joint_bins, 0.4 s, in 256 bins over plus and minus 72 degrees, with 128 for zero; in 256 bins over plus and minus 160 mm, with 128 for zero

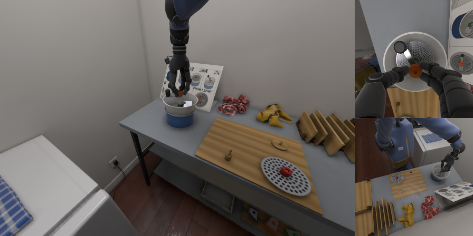R joints 150 -6 -135 93 -34 57 -141, 706 162 183, -1 -1 -100, 90 -44 0, 23, tips 0 -22 176, 15 23 178, -15 25 178. Torso joints 455. Base. Head 15 35. Camera 140 22 428, 79 21 -58, 26 -97 0

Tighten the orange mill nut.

126 130 132 127 120 127 133 12 128 130 128 128 126 128 128 127 128 127 128 128 128 128 128
